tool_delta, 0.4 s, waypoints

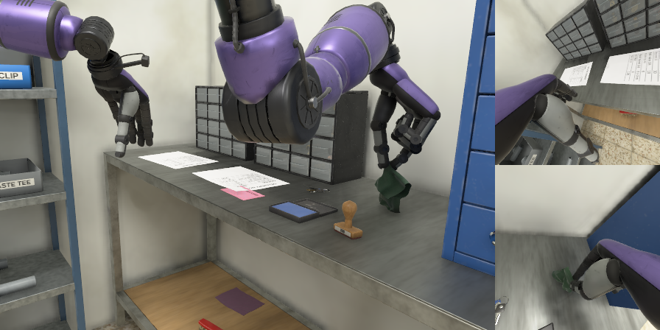R 365 196 945, -20 98 3, 98 20 -8, 0, tips 27 71 216, 29 96 218, 12 79 110, -17 75 98, -39 74 89. L -348 198 1161, 0 100 0, -11 0 -99, 168, tips 26 19 216, 37 -182 218, 7 -183 219, -22 -184 213, -49 -181 180. Camera 1207, 0 22 98, 100 -1 0

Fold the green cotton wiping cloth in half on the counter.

R500484496505499500501t501515495i502484494m500500500r500500500l501499500 L500500500500500500500
